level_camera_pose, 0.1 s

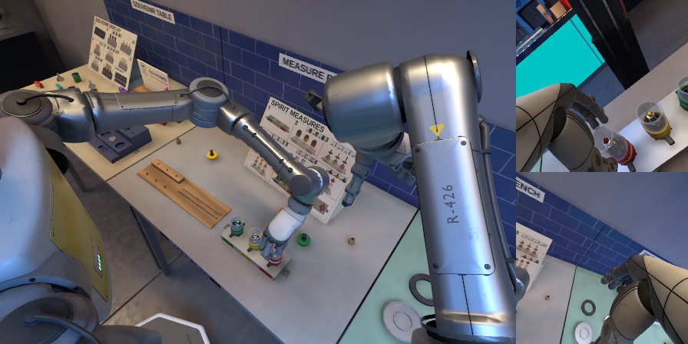R 202 392 354, 0 100 0, 87 0 49, 104, tips 9 -10 133, 25 112 135, 7 113 135, -11 113 131. L 57 779 461, 0 100 1, 70 -1 72, 51, tips 13 -17 134, 26 -85 135, 7 -84 135, -11 -44 71. Base. Camera 892, 0 72 70, 100 -1 0
R551598339500600500587500549104t500500500i500500500m500500500r500500500 L514695365500600501570499572051t500500500i500500500m500500500r500500500 B500500500

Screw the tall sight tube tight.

L514695365500600500529500596052
